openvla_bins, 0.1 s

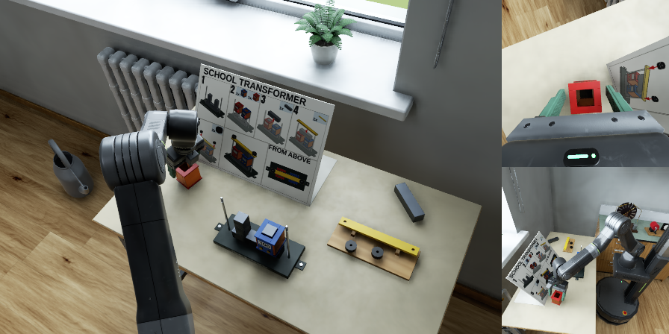R -198 -6 1394, -12 45 88, 71 -59 40, 78. Base. Camera 1110, -10 -63 -77

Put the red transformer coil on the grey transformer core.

128 128 128 128 128 128 180 128 128 128
